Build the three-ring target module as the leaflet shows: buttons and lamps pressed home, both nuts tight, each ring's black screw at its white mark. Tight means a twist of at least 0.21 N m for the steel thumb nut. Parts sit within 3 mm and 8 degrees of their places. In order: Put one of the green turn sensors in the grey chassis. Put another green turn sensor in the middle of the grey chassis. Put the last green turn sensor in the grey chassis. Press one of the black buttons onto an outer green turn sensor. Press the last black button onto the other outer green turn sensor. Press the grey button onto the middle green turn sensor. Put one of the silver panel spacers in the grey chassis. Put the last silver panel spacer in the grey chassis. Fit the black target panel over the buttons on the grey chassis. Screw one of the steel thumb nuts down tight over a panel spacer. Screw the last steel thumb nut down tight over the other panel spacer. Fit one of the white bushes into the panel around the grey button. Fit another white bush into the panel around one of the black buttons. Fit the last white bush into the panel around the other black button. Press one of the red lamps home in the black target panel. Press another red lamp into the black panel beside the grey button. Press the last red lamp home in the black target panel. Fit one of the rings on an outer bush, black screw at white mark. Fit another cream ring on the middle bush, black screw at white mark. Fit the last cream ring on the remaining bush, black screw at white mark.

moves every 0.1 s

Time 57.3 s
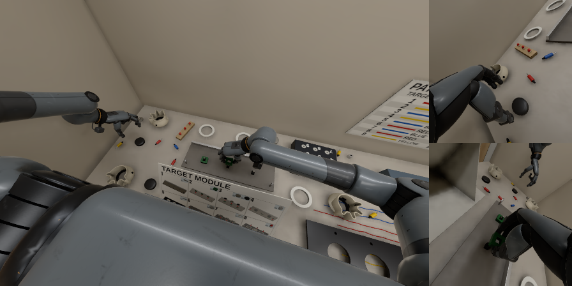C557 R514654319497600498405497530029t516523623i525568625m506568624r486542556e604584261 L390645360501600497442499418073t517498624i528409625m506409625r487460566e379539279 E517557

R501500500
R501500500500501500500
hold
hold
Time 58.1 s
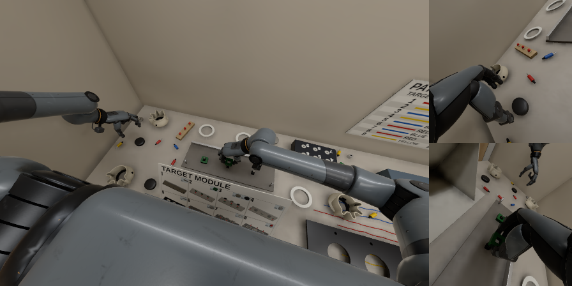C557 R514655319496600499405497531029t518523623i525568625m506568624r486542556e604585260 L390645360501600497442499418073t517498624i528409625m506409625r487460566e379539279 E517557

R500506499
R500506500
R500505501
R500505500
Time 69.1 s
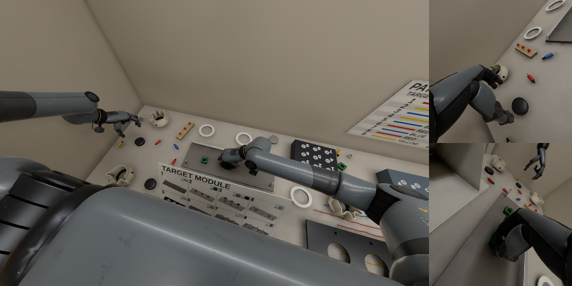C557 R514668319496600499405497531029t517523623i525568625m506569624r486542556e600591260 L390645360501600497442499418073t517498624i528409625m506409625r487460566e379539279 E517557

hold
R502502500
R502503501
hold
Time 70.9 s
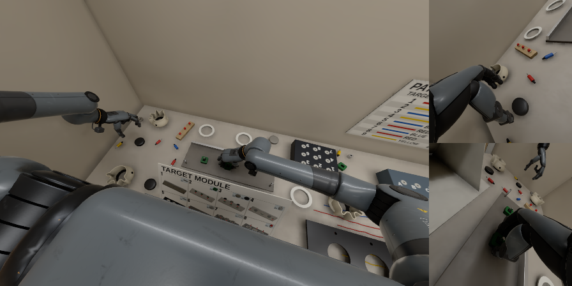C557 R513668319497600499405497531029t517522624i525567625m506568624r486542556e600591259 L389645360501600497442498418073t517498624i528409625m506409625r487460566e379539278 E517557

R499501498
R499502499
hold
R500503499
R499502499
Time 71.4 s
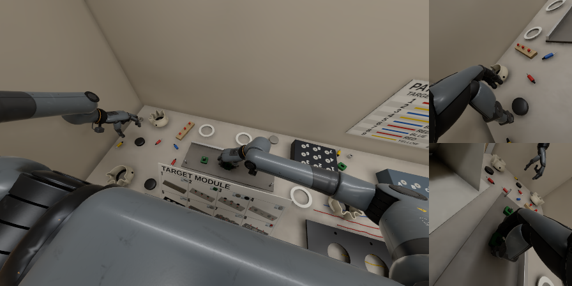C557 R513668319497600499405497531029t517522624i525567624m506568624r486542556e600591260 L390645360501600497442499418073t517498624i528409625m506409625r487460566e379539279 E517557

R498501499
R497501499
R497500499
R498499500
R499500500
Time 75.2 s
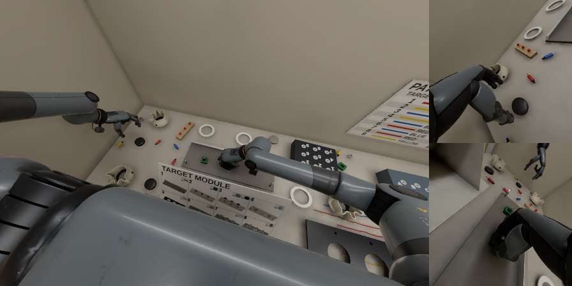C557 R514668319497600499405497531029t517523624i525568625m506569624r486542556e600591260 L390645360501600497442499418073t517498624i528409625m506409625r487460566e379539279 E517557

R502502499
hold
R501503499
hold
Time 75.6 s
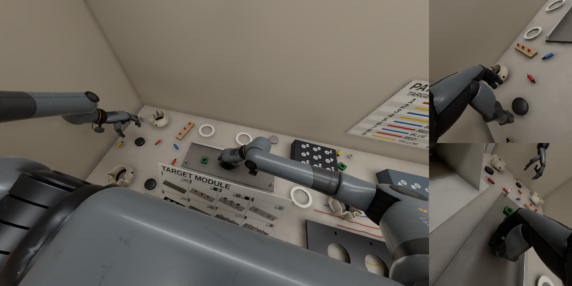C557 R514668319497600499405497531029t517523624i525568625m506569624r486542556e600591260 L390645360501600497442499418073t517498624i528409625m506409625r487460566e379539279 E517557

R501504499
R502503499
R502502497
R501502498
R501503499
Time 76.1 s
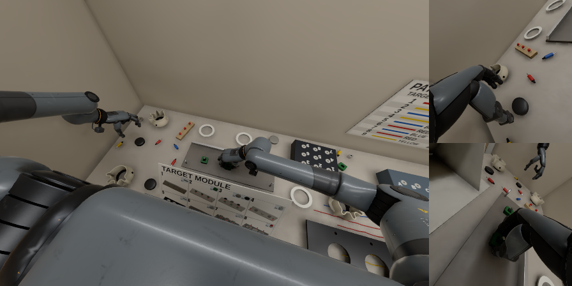C557 R514668319497600499405497531029t516523624i525568625m506569624r486542556e600591259 L390645360501600497442499418073t517498624i528409625m506409625r487460566e379539278 E517557

hold
R501503499
hold
R501503498
R501501497
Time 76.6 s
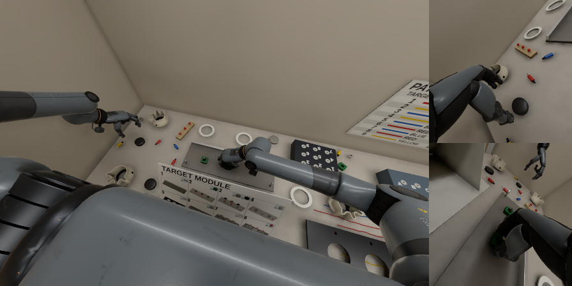C557 R514668319497600499405497531029t516523623i525568625m506569624r486542556e600591259 L390645360501600497442499418073t517498624i528409625m506409625r487460566e379539279 E517557

R502502496
R501501496
R500500497
R500501498
R500502498
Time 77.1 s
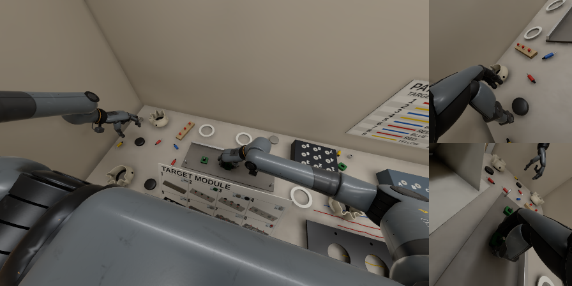C557 R514668319497600499405497532029t516523623i525568625m506569624r486542556e600591259 L390645360501600497442498418073t517498624i528409625m506409625r487460566e379539278 E517557

R499503499
hold
R500503498
R499503497t504519495m500492497
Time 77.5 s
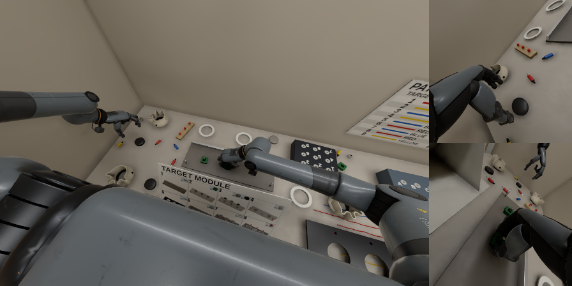C557 R513668319497600499405497531029t516523623i525568625m506569624r486542556e600591259 L390645360501600497442499418073t517498624i528409625m506409625r487460566e379539279 E517557

R498501497
R499502497
R500502498
R501503498
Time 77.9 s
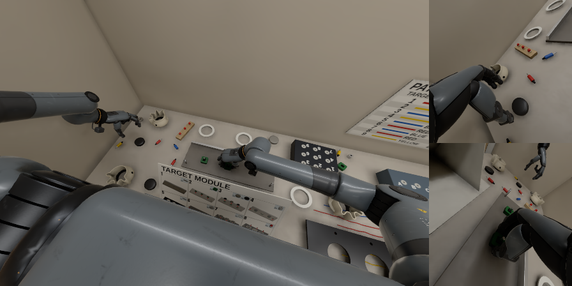C557 R513668319497600499405497531029t516523623i525567625m506568624r486542556e600591259 L390645360501600497442499418073t517498624i528409625m506409625r487460566e379539278 E517557

hold
R500504499
R500503499
R499502498
hold
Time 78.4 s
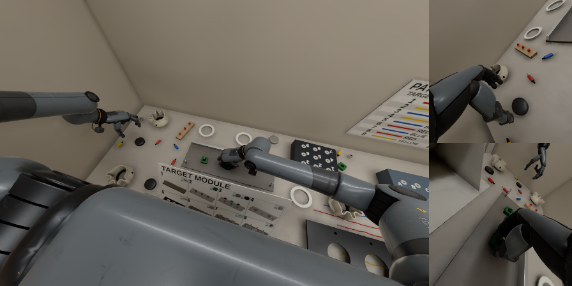C557 R513668319497600499405498531029t516523623i525567625m506568624r486542556e599591259 L390645360501600497442499418073t517498624i528409625m506409625r487460566e379539279 E517557

R500502499
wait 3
R499502499
R498501499
R497501499
R497500499
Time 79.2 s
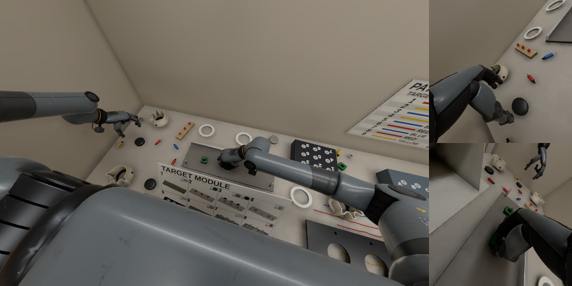C557 R513668319497600499405498531029t517522623i525567624m506568624r486542556e599591260 L389645360501600497442499418073t517498624i528409625m506409625r487460566e379539279 E517557

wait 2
Rt502511498i500494499m500496499
R499499499t500501500i500499500m500499500
Rt500499500i500501500m500501500
Rt500499500i500502500m500502500
Rt500499500i500502500m500502500
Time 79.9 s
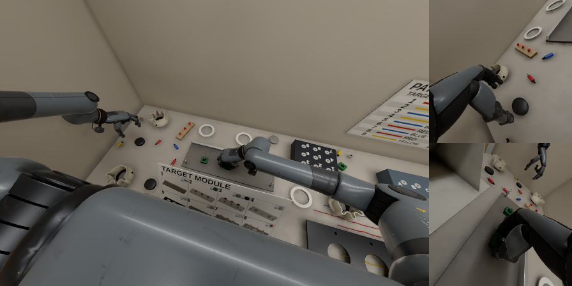C557 R513668319497600498405498531033t516520624i525568625m506569624r486542556e599591259 L390645360501600497442499418073t517498624i528409625m506409625r487460566e379539278 E517557

Rt500498500i500503500m500503500
Rt501493500i501509500m500508500r500499503
Rt501491500i501511500m500510501r500499505
R500500500t500495500r500499505
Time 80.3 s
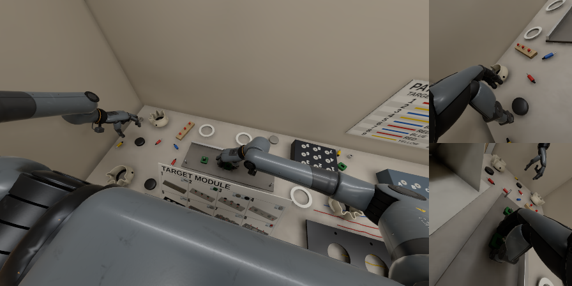C557 R513668319497600498405498531049t517512624i526578625m506578624r487541560e599591260 L390645360501600497442499418073t517498624i528409625m506409625r487460566e379539278 E517557

Rr500499506
R500498500m500502500r500499505
R501490500r500499504
R501479500
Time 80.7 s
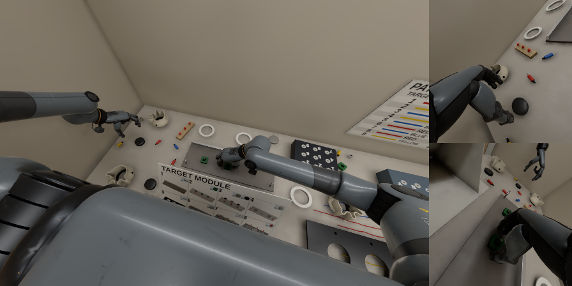C557 R513665319497600499405497531052t517512624i527581625m506581625r487540566e600591260 L390645360501600497442499418073t517498624i528409625m506409625r487460566e379539278 E517557

R502468500r500500501
R507461500500502500500r500500501
R516466500500505500500
R527476500499508500500
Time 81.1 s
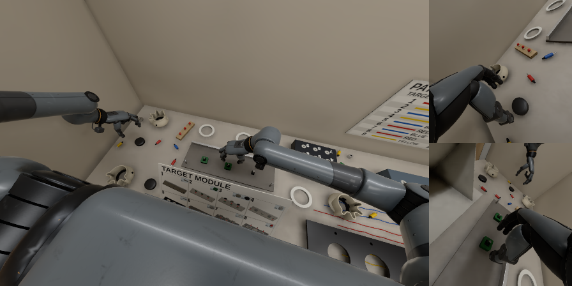C557 R518650319497600499407497536052t517512624i527581625m506581625r487540567e606584258 L390645360501600497442499418073t517498624i528409625m506409625r487460566e379539278 E517557

R538487499499511500500
R545494499500513500500
R548498498500514500500
R549499498500514500500
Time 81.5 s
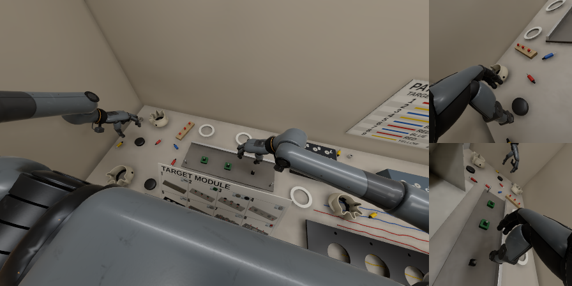C557 R537647318496600499416497554052t517512624i527581625m506581625r487540567e615578245 L390645360501600497442499418073t517498624i528409625m506409625r487460566e379539279 E517557

R548499498500514500500
R548498498500514500500
R549498498499515500500
R549498498499515500500e510479477
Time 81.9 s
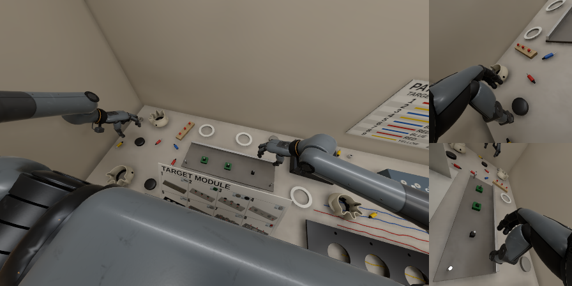C557 R559646318496600500430497572052t517512624i527581625m506581625r487540567e621571233 L390645360501600497442499418073t517498624i528409625m506409625r487460566e379539279 E517557

R549498498500514499500
R549497497500514499500
R549497497500515500500
R547498498500515500500
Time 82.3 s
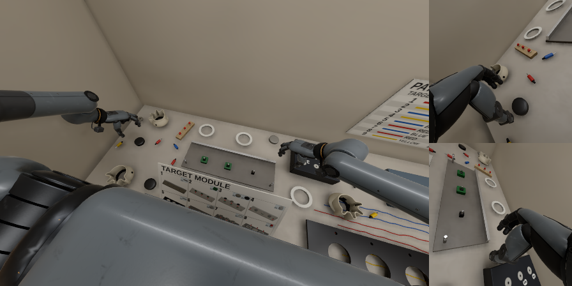C557 R577645317496600501446497584052t517512624i527581625m506581625r487540567e624561223 L390644360501600497442499418073t517498624i528409625m506409625r487460566e379538278 E517557

R542499499500515500500
R537499501500515500500
R534500502500516499500
R530500502500517499500
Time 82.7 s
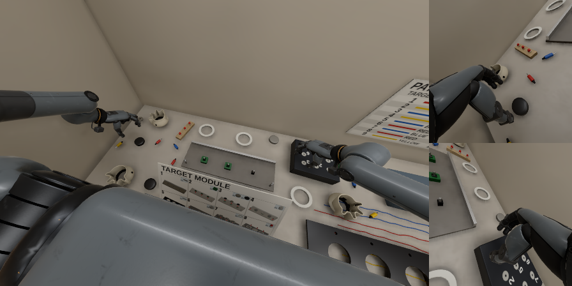C557 R596644317497600502470498595052t517512624i527581625m506581625r487540567e624558218 L390644360501600497442499418073t517498624i528409625m506409625r487460566e379538278 E517557

R530501501500517500500
R530501501500517500500
R530502502500517500500
R529503503500517500500
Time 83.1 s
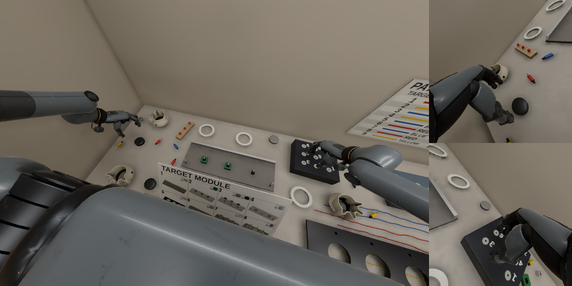C557 R607645318497600502493498600052t517512624i527581625m506581625r487540567e624559215 L390644360501600497442499418073t517498624i528409625m506409625r487460566e379538279 E517557

R529503502500517499500
R530502501500516499500
R530501502500517500500
R529501502501517500500
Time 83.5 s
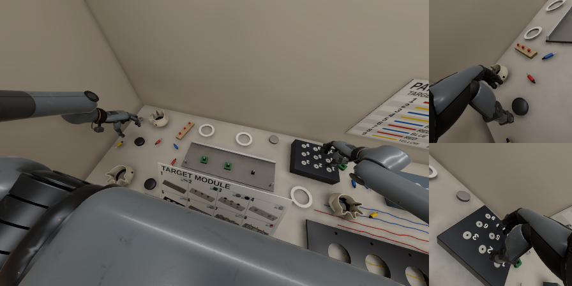C557 R622646320497600503522498598052t517512624i527581625m506581625r487540567e623562213 L390644360501600497442499418073t517498624i528409625m506409625r487460566e379538279 E517557

R530502501500517499500
R531501501500517499500
R530501502500516500500
R530502502500516500500
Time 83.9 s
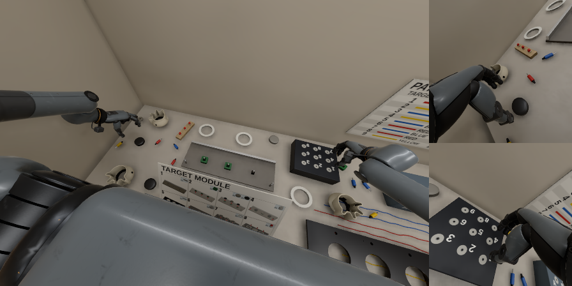C557 R636646321498600503546498589052t517512624i527581625m506581625r487540567e623566214 L390644360501600497442499418073t517498624i528409625m506409625r487460566e379538279 E517557

R530502502500517499500
R530502502500517499500e498508508
R530502502500517499500
R530502502500517499500
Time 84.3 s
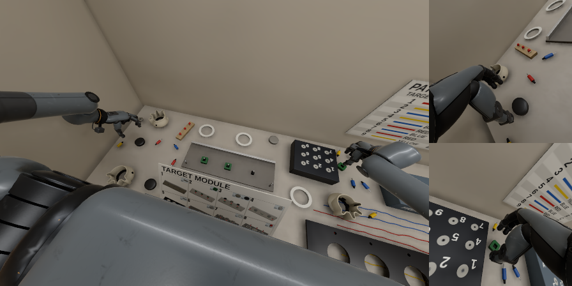C557 R649648322500600503567498574052t517512624i527581625m506581625r487540567e622570217 L390645360501600497442499418073t517498624i528409625m506409625r487460566e379539279 E517557

R526502501500515500500
R521501501500512500500
R515501500500509499500
R510500500500506499500
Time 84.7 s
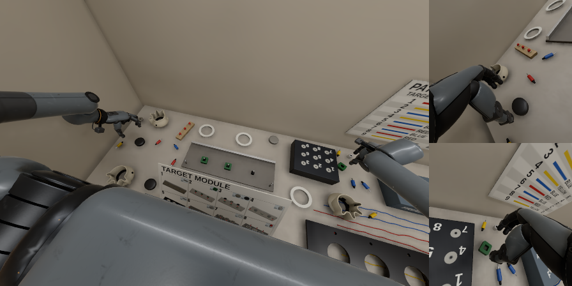C557 R658649322500600503579498561052t517512624i527581625m506581625r487540567e621574221 L390645360501600497442499418073t517498624i528409625m506409625r487460566e379539279 E517557

R505499500
hold
hold
R500507501
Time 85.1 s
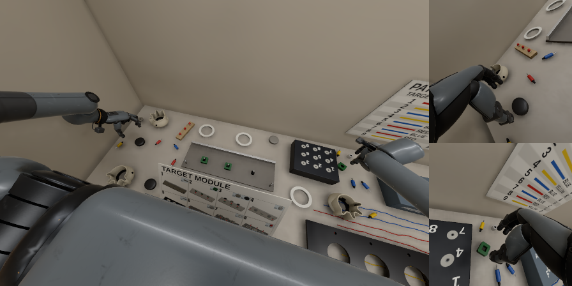C557 R659649323501600503580498560052t517512624i527581625m506581625r487540567e621574221 L390645360501600497442499418073t517498624i528409625m506409625r487460566e379539279 E517557

R501515501t500505500i500498500m500498500r500500499
R500523500t500501500i500499500m500499500r500501500
R500528498r500501500
R500527497r500500501
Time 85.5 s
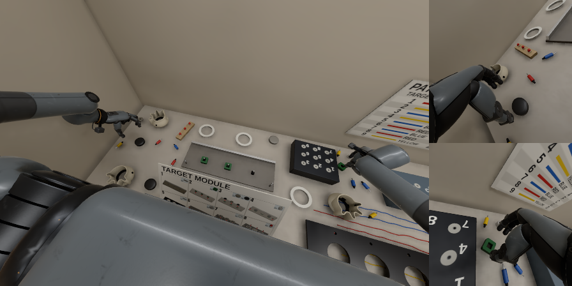C557 R659660322500600503580498561050t516514624i527580625m506580625r487541567e619580223 L390645360501600497442499418073t517498624i528409625m506409625r487460566e379539278 E517557

R500522499501500500500
R501515500
R501510500
R500505500
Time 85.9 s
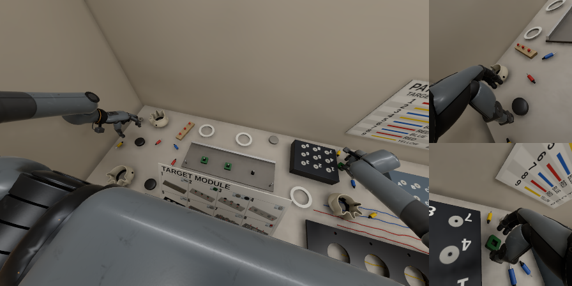C557 R659666322500600504580498560050t516513624i527580625m506580625r487540567e617584225 L390645360501600497442499418073t517498624i528409625m506409625r487460566e379539279 E517557

hold
hold
hold
R500502500
R500504500
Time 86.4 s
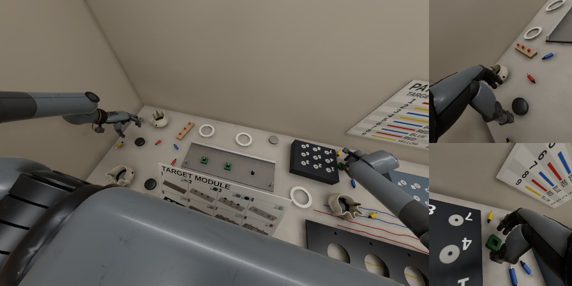C557 R659666322500600504580497560050t516513624i527580625m506580625r487540567e617585225 L390645360501600497442499418073t517498624i528409625m506409625r487460566e379539279 E517557

R500507500e500501503
R500509500
R501508500500501500500
R500507500
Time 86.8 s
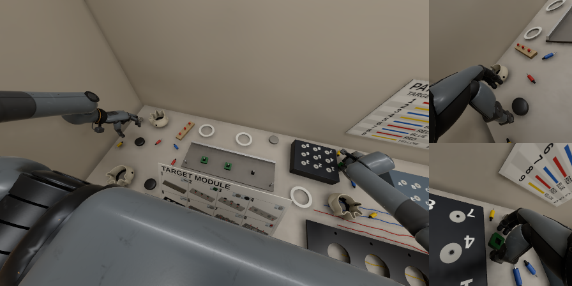C557 R659670322500600504580498560050t516513624i527580625m506580625r487540567e616586226 L390645360501600497442499418073t517498624i528409625m506409625r487460566e379539279 E517557

R501505499
R501503499
R500502500
hold
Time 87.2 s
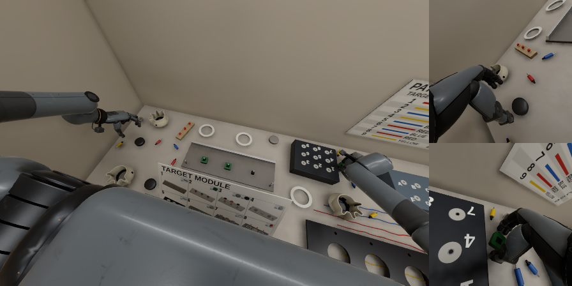C557 R659671322500600504580498560050t516513624i527580625m506580625r487540567e615587227 L390645360501600497442499418073t517498624i528409625m506409625r487460566e379539279 E517557

R500500500
hold
Rt500503500i500497500m500497500
Rt500505500i500495500m500495500
Rm500495500
Rt500505500i499495500m500495500
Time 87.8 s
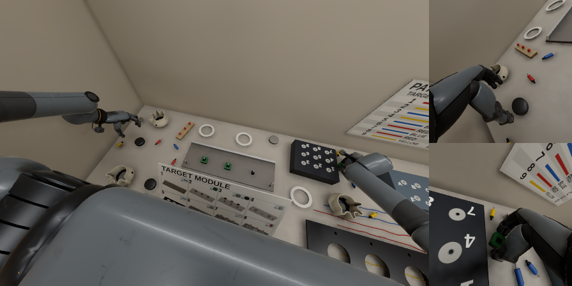C557 R659671322500600504580498560041t516517624i526575625m506575625r487540567e615587227 L390645360501600497442499418073t517498624i528409625m506409625r487460566e379539279 E517557

Rt500504500i499495500m500495500
Rt500504500i499495500m500495500
Rt500504500i499494500m500495500
Rt500505500i499494500m500495500
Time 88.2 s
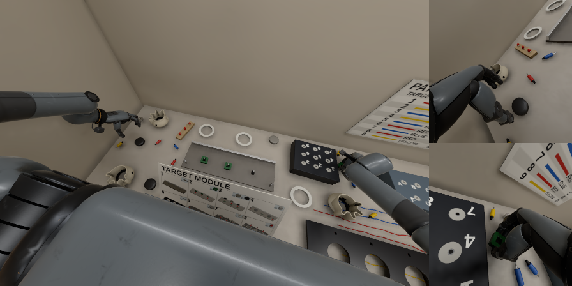C557 R659671322500600504580498560032t516521624i526569625m506570625r487540567e615587227 L390645360501600497442499418073t517498624i528409625m506409625r487460566e379539279 E517557

Rt501500500i500499500m500495500
Rt501508499i500497499m500497499r500500499
Rt501516496i500493498m500495497r500500497
Rt501522494i499490497m500493496
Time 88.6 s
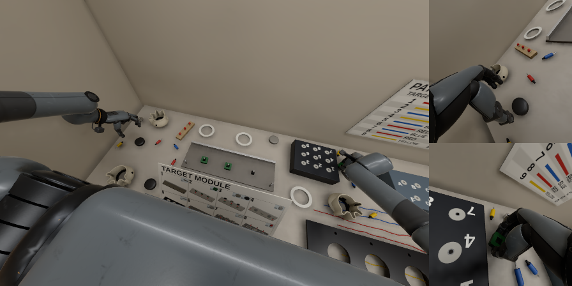C557 R659671322500600504580498560029t517523624i525568625m506568624r487540565e615587227 L390645360501600497442499418073t517498624i528409625m506409625r487460566e379539279 E517557

Rm500492497r500500497
Rt502520495i499489497m500490497r500500497
Rr500500497
Rr500500497
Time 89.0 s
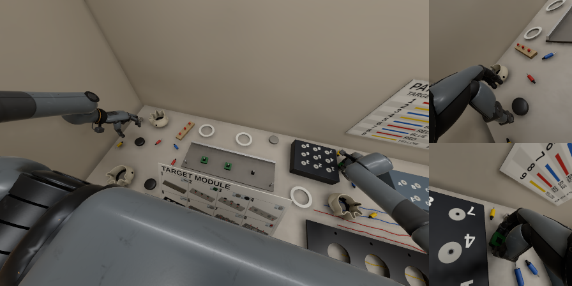C557 R659671322500600504580498560029t516523623i525568625m506569624r487540562e615587227 L390645360501600497442499418073t517498624i528409625m506409625r487460566e379539279 E517557

hold
R500498500t503520495r500500497
R500489499
R499478499
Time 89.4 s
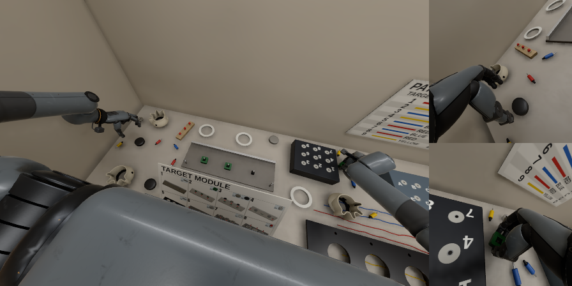C557 R659668322501600504580497560029t516523623i525568625m506568624r487540559e616585226 L389645360501600497442498418073t517498624i528409625m506409625r487460566e379539278 E517557

R499465499r500501498
R498456499
R494460499499497500500
R489469499499493500500r500502499
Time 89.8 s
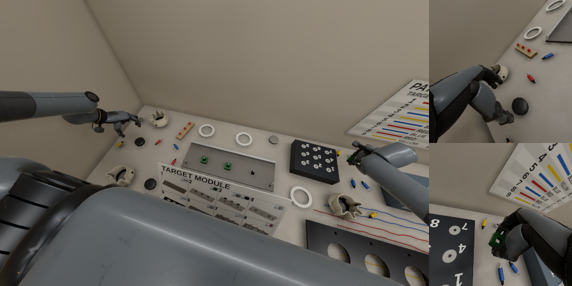C557 R657651322501600503578497563029t516523623i525568625m506568624r487541557e620576221 L390645360501600497442499418073t517498624i528409625m506409625r487460566e379539279 E517557

R481481498500489500500e506479488
R474491498500486501500
R471497497500484501500
R469500497500483500500
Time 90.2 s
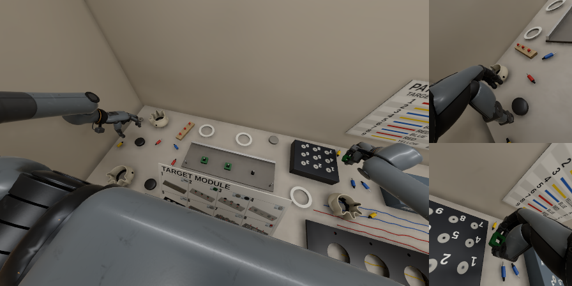C557 R646648320500600503563497578029t516523623i525568625m506568624r486543556e622569216 L390645360501600497442499418073t517498624i528409625m506409625r487460566e379539279 E517557

R469500497500483500500
R469499497500483501500
R469499496500483501500
R470499496500483500500
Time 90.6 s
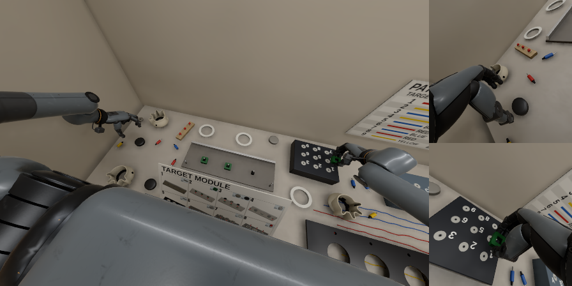C557 R633647319499600504543497590029t516523623i525568625m506568624r486543556e623565212 L390645360501600497442499418073t517498624i528409625m506409625r487460566e379539279 E517557

R470499496500483500500
R470499497500484501500
R470499497499484501500
R470499498499483500500
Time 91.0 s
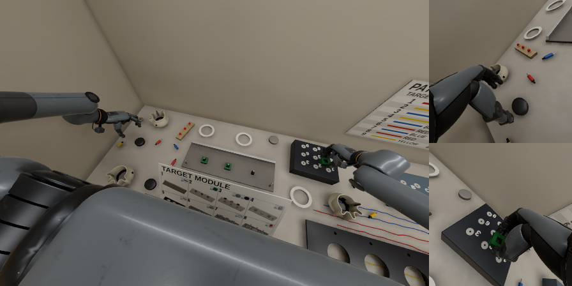C557 R618647317499600503516498599028t516523623i525568625m506568624r486543556e623562211 L390645360501600497442499418073t517498624i528409625m506409625r487460566e379539279 E517557

R471499497500483500500
R471499497500483501500
R470499496500484501500
R470498497500484500500
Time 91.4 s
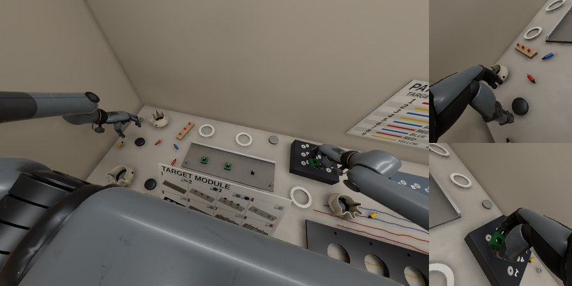C557 R607646315498600502493497600028t517523623i525568625m506568624r486543556e624559212 L390645360501600497442499418073t517498624i528409625m506409625r487460566e379539279 E517557

R470499496500483500500
R470499496500483500500
R470500497500483500500
R469502498500484501500
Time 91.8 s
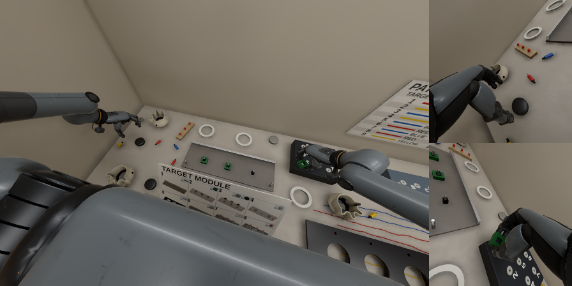C557 R592646313498600502464497593028t517523623i525568625m506568624r486543556e624558215 L390645360501600497442499418073t517498624i528409625m506409625r487460566e379539279 E517557

R468502499499484501500
R469502499499483500500
R468501499500483500500
R469502499500484500500
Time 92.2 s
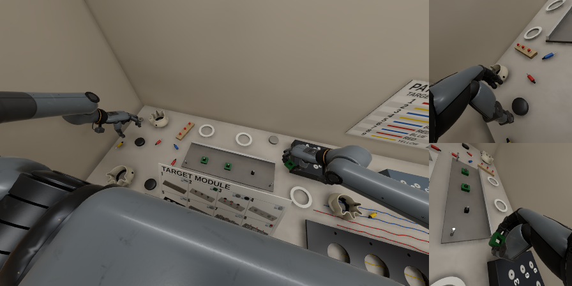C557 R578647312497600501442498581028t517523623i525568625m506568624r486543556e624560220 L390645360501600497442499418073t517498624i528409625m506409625r487460566e379539279 E517557

R469502499500483500500
R468502498500483501500e499505518
R468502498500484501500
R468501498500483500500
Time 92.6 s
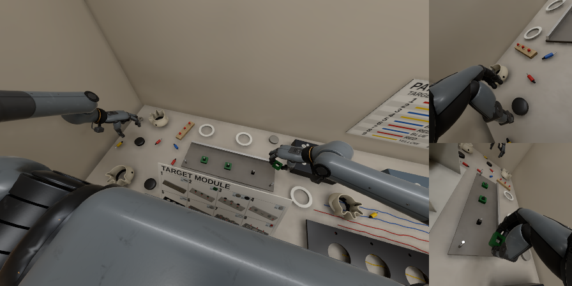C557 R564648312497600500423497564028t517523623i525568625m506568624r486543556e624562227 L389644360501600497442499418073t517498624i528409625m506409625r487460566e379538278 E517557

R469501497500483500500
R469502496500484500500
R470502497499484500500
R471503499499484500500
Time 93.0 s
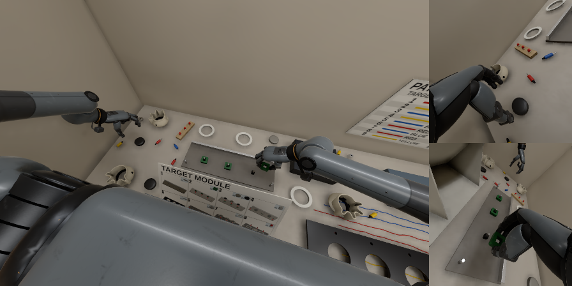C557 R553648310497600499411498545028t517523623i525568625m506568624r486543556e622567235 L390644360501600497442499418073t517498624i528409625m506409625r487460566e379538279 E517557

R475505500500486500500
R480507500500490500500
R489510500500495500500
R496510500
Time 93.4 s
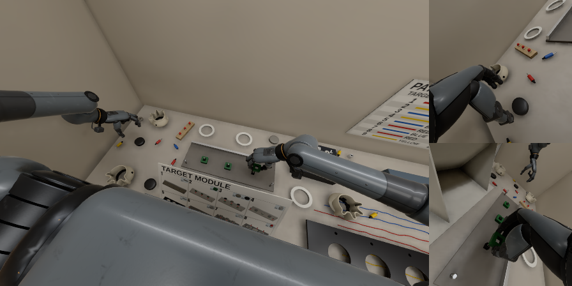C557 R544652310498600499405498530028t517523623i525568625m506568624r486543556e619572242 L390645360501600497442499418073t517498624i528409625m506409625r487460566e379538278 E517557

R500507500
hold
hold
hold
R499501500500499500500
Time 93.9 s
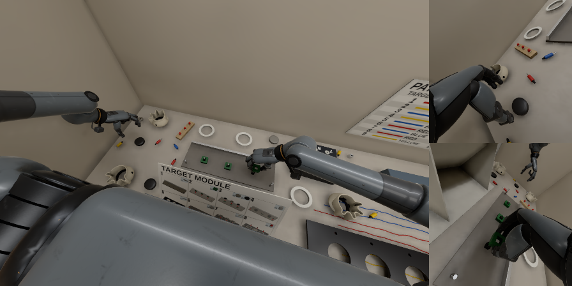C557 R544654310497600499405498531028t517523623i525568625m506568624r486543556e618573242 L390645360501600497442499418073t517498624i528409625m506409625r487460566e379538278 E517557

R499503500
R499504500
R499505500
R500506500
